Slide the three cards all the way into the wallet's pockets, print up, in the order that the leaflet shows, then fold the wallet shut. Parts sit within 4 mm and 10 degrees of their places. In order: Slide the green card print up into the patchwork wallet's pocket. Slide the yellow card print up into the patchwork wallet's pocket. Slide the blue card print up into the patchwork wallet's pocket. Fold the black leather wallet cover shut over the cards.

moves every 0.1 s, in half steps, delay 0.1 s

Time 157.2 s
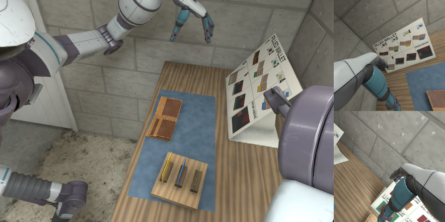C543 R561583279500600500600500509119t521487652i530630654m506630655e486598200 L529592457500600500400500491119t521513652i530370654m506370654e436619501

hold
B497501499
B490504498
B479508496
B467512494
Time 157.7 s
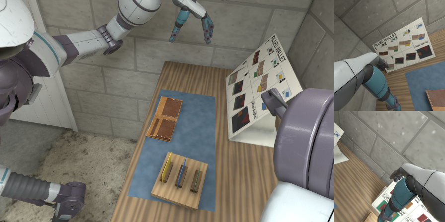C543 R558584279499600500600501508119t521487652i530630654m506630655e481598200 L526593458499600500400499492119t521513652i530370654m506370654e433619501

B457515493
B449518491
B443521490
B438523488
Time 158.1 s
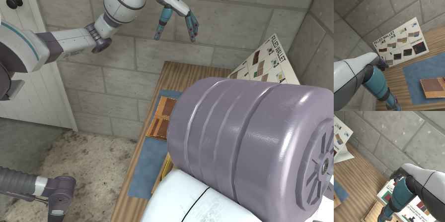C543 R535583280500600500600500506119t521487652i530630654m506630655e457598203 L508592459500600500400500494119t521513652i530370654m506370654e417619505

B435524488
B434524488
B435523488
B438522489
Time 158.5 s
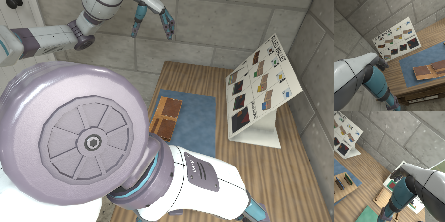C543 R505583282500600500600500502119t521487652i530630654m506630655e425598208 L484592463500600500400500498119t521513652i530370654m506370654e395619511

B443521490
B449519491
B457516492
B467512494
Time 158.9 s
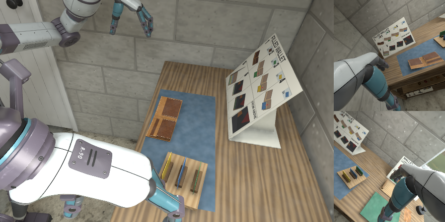C543 R481583285500600500600500500119t521487652i530630654m506630655e399598213 L465592466500600500400500500119t521513652i530370654m506370654e378619517

B477508496
B488504497
hold
hold
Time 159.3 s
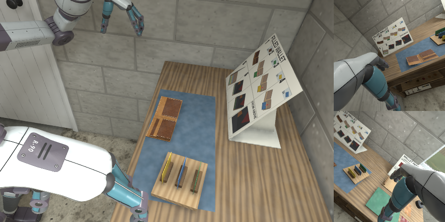C543 R474583286500600500600500499119t521487652i530630654m506630655e391598214 L460592467500600500400500501119t521513652i530370654m506370654e373619519

hold
hold
hold
Lt501500500i500499500 B500500500
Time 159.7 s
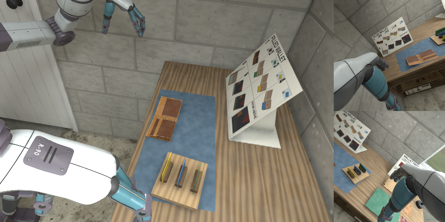C543 R475583285500600500600500499119t521487652i530630654m506630655e392598214 L460592466500600500400500501119t521513652i530370654m506370654e373619518

Lt525485503i501491497m500495500
Lt562449494i504473486m500483497
Lt571414472i506462476m500465490
Lt539395448i506465473m501456480
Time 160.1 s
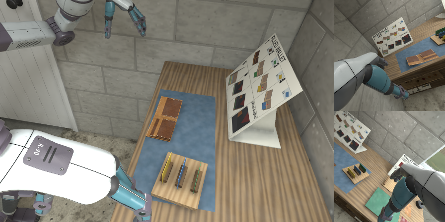C543 R475583285500600500600500499119t521487652i530630654m506630655e392598214 L461592466500600500400500501097t585465646i534345641m506349651e373619518

Lt493410448i504481483m501463476
Lt475446467i502491491m500483487
Lt480479489i500498498m500494494
Lt494501504i495513511m499511509
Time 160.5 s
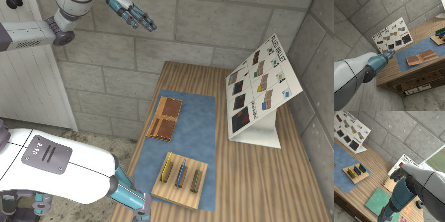C543 R475583285500600500600500499119t521487652i530630654m506630655e392598214 L461592466500600500400500501034t579376593i537327625m506315630e373619518

Lt494518513i488551530m499557525
Lt484535516i489587529m500611502
Lt470548507i495587514m503609454
Lt461550492i501563498m503563444
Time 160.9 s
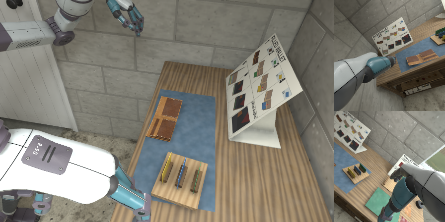C543 R475583285500600500600500499119t521487652i530630654m506630655e392598214 L460592466500600500400500501000t559409610i524411659m506429631e373619518

Li502529495
Lt484518494m500503491
Lt491504496m500501494
R501502502t500502501i500498501m500498500 L503502497t498501498i500502499
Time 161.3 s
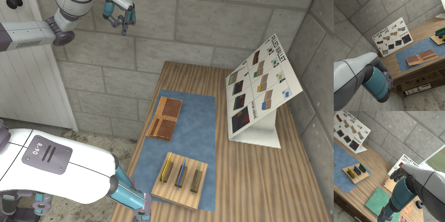C543 R475583285500600500600500499119t521487652i530630654m506630655e392598214 L460592466500600500400500501000t531445602i526439654m508446596e373619518

R508504506500502500500t500505501i500495501m500494500e504494502 L511506491500502497500t499500498i500502499e491488508
R517508517500504500500t500508501i500492501m500491500e510486505 L521512484499506496500i499500500e482478516
R527512527500506500500t500509501i500491500m500490500e518482511 L534518475498510491500i500500501e480474517
R536516538500508500500t500510500i500491500m500490500 L548526466495512488500e494492505
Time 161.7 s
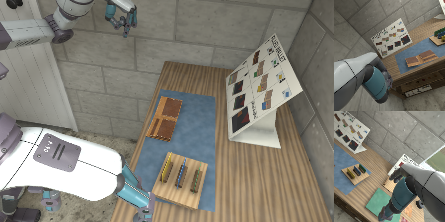C543 R478585288500600500600500496105t522495653i530620655m506621654e394596215 L464595463503600500400503505000t530445600i526439654m508446594e371615521

R547522547500510500500t500510500i500490500m500490500 L560534453495516486500
R555530553500510500500t500511500i500490500m500490500 L569540442495518483500
R556534555499512498500t500511500i500490500m500489500 L569546439496520480500
R554534556500512497500t500511500i500490500m500489500 L566548439496520480500e527566461
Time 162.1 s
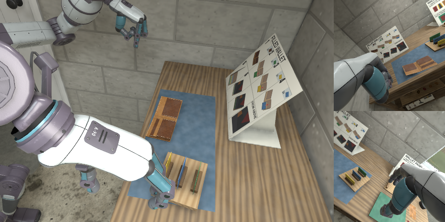C543 R489590298499600500599501489078t522509653i530607655m506608654e404597224 L478602452513599496402513517000t530445600i526440654m508446594e376622516

R552534556500512497500t500510500i500489500m500489500 L561546439496520480500
R553538554500512497500t500509500i500489500m500489500 L562546435494520481500
R556544555499512498500t500509500i500489500m500489500 L563548432496520480500
R556544555500512500500t500509500i500490500m500490500 L560548429496520480500
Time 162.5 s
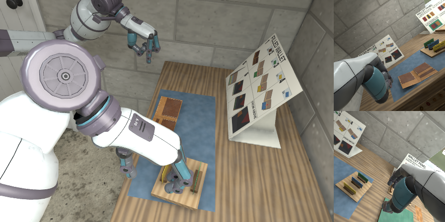C543 R500598310500600500598500480052t521521653i530593655m506593655e413599234 L491611439524597491408525530000t530446600i526440654m508446594e381633508

R555544550500512500500t500509500m500490500 L553550427496520480500
R554546549500514497500t500510500i500494500m500495500 L547550427493520480500
R551546546500514497500t500503500i500495500m500496500 L543552425490522480500
R551548546500512497500t500504500e527500546 L539556423488524481500
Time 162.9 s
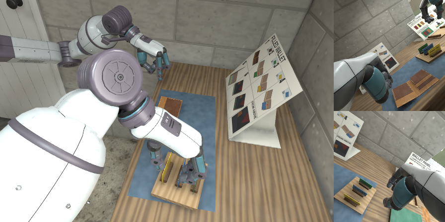C543 R511607320499600500596501471032t522531654i530584655m506584655e421601245 L501621424534592482417538541000t530446600i526440654m508446594e384644500

R552548547499508498500t500503499i500497499e524490540 L536560423488526481500
R552550547t500508498i500494498m500497499 L536562423488524481500
R551554546500502497500t500501500i500499500m500499500 L533566423487524482500
R550554541i500502501 L530562425487524482500
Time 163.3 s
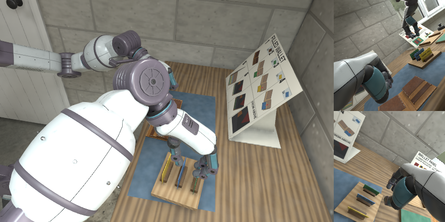C543 R522617329499600500594501467023t522536652i530579654m506581654e426601255 L509633407540586469431551551000t530446600i526440654m508446594e385655490

R542552535 L525558435488522484500
R535544528m500501500 L520546447491518487500
R526532520 L512534463492512491500
R516522512 L506522473495508494500
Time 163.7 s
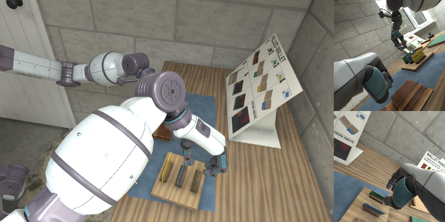C543 R529627335500600500594500467028t521534653i530582655m506582654e429604262 L513643395543580458442560556000t530446600i526440654m508446594e386661483

R507510505
R501502502
R500500500500500500500
R500500500 L500500500
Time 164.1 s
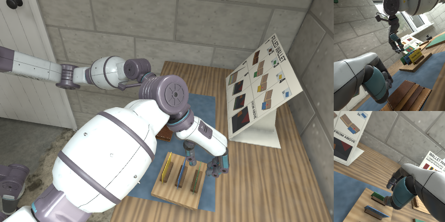C543 R530628336500600500594500467028t521534653i530582655m506583654e429604263 L513644394543579457444561556000t530446600i526440654m508446594e386662482

R500504500
R497516500
R494528500
R494536500
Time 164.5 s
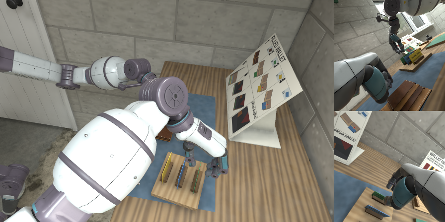C543 R530631336500600500594500467028t521534653i530582655m506583654e429606262 L513644394543579457444561556000t530446600i526440654m508446594e386662482

R496536501
R498538501
R498534501
R500522500
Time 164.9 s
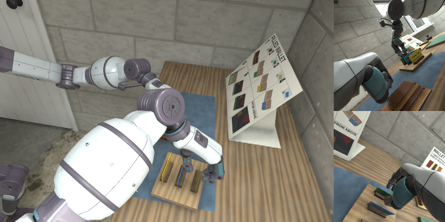C543 R529639336500600500594500467028t521534653i530582655m506583654e428609262 L513644394543579457444561556000t530446600i526440654m508446594e386662482

hold
hold
Rt500501500i500499500
Rt500504500i500496500m500496500
Rt500505500i500494500m500495500
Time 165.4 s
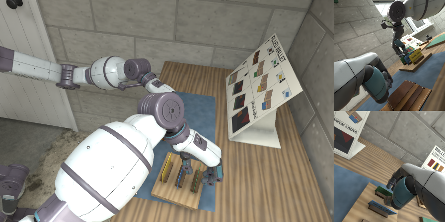C543 R529639336500600500594500467025t522535653i530581655m506582654e428610261 L513644394543579457444561556000t530446600i526440654m508446594e386662482

Rt500505500i500494500m500495500
Rt500504500i500494500m500495500
Rt500504500i500494500m500495500
Rt500504500i500494500m500495500
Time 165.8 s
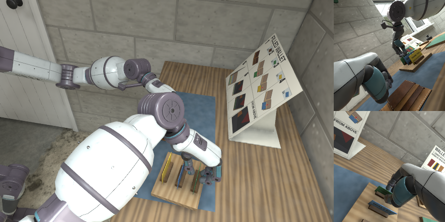C543 R529639336500600500594500467012t522541653i530573655m506575655e428610262 L513644394543579457444561556000t530446600i526440654m508446594e386662482

Rt500504500i500494500m500495500
Rt500505500i500494500m500495500
Rt500505500m500495500
Rt499505500i500498499m500495500
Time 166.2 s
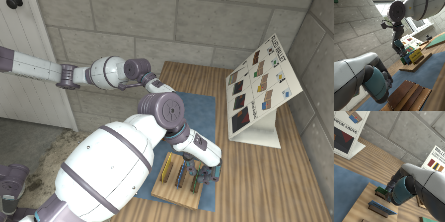C543 R529639336500600500594500467001t522546653i530567656m506568655e428610261 L513644394543579457444561556000t530446600i526440654m508446594e386662482

R498500501t499505500m500496500
Rt500502499i500495498m500499499
Rt501506497i500491498m500498498
Rt502510496i500489497m500496497
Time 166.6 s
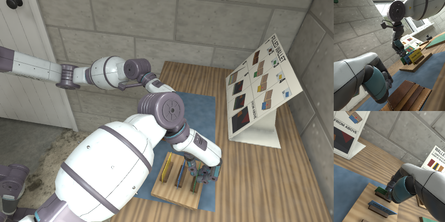C543 R529639337500600500594500467000t521548653i530566655m506567655e428610262 L513644394543579457444561556000t530446600i526440654m508446594e386662482

Rt501511496
hold
hold
hold
R500492500m500498499
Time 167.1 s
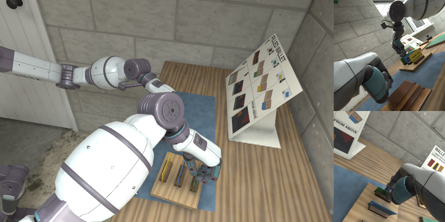C543 R529639337500600500594500467000t522548653i531565655m506566654e428610262 L513644394543579457444561556000t530446600i526440654m508446594e386662482

R500480500
R500466500
R502458499
R500454497
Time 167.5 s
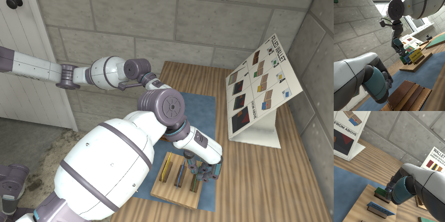C543 R529635337500600500594500467000t522548653i531564655m505566654e428606262 L513644394543579457444561556000t530446600i526440654m508446594e386662482

R500454497e504484505
R500454500
R498456501
R500464500
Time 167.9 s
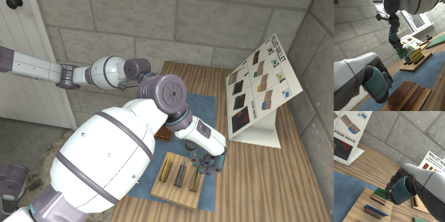C543 R529625336500600500594500467000t522548653i531564655m505567654e429603263 L513644394543579457444561556000t530446600i526440654m508446594e386662482

R500474500
hold
R500496500
hold
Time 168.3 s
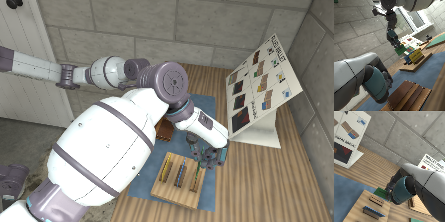C543 R529621336500600500594500467000t522548653i531564655m505567654e430601263 L513644394543579457444561556000t530446600i526440654m508446594e386662482

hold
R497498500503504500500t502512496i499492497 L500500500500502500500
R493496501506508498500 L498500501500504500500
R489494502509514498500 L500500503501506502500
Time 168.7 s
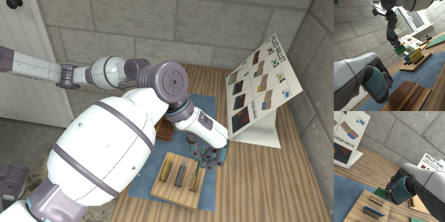C543 R529620336501600502593500464000t522548653i530564655m505567654e429601263 L513644394543579456445561557000t530446600i526440654m508446594e386662482

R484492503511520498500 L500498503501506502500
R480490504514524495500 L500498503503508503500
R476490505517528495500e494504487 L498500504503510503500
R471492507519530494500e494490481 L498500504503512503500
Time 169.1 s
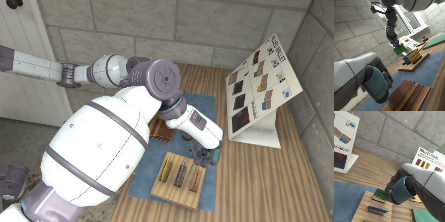C543 R525619338505599512586502450000t522551652i530563655m506565653e429603261 L513644394539581455447559561000t530446600i526440654m508446594e388660483

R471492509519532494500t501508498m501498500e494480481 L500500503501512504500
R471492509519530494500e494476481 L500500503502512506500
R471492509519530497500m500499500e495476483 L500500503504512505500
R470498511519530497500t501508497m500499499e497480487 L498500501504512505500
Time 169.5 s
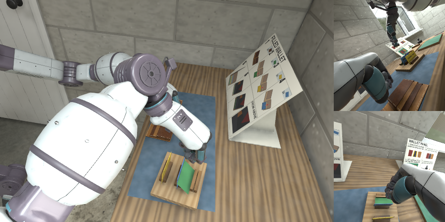C543 R519617340513596523573506432000t521552652i530563655m506564653e427598257 L512644395533582454451557566000t530446600i526440654m508446594e390658483

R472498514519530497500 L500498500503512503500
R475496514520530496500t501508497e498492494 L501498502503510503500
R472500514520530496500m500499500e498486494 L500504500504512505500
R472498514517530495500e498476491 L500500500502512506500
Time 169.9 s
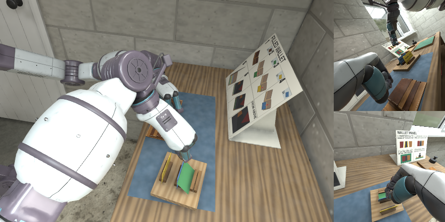C543 R514616343523592533557514419000t521552652i530563655m506563653e426596255 L512644395527584453455554571000t530446600i526440654m508446594e393655482

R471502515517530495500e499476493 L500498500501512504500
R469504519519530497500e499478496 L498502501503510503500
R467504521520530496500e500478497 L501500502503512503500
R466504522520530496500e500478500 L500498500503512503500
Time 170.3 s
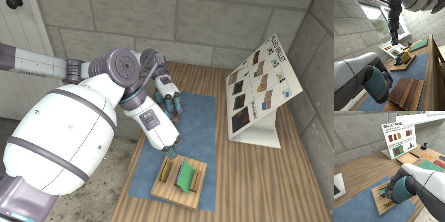C543 R508616347535586538540524411000t521552652i530563655m506563653e426592254 L512644395521585452460552575000t530446600i526440654m508446594e397653480

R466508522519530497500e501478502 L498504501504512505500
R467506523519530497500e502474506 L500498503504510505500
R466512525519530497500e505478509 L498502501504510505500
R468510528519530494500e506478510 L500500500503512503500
